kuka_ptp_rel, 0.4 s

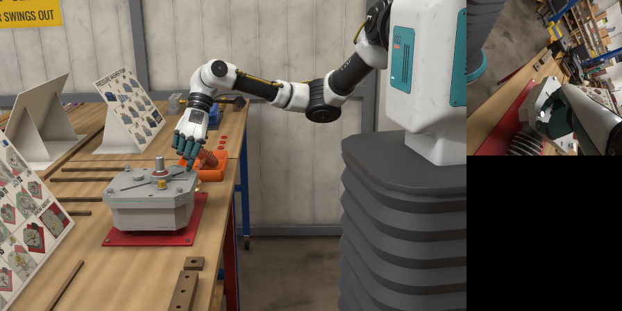R joints 14 48 103 80 -85 -73, 457 -357 1019, 29 -5 -95, 14 99 -1, 11, tips 15 28 125, 16 66 125, 6 43 74, -10 41 66, -21 39 60. Torso joints 462. Base. Camera 444 833 1442, -8 -94 -32, -99 10 -4

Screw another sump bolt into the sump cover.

PTP_REL {A1 3.63, A2 -1.99, A3 -3.88, A4 1.15, A5 -6.54, A6 -6.85}
GRIP(11.0)
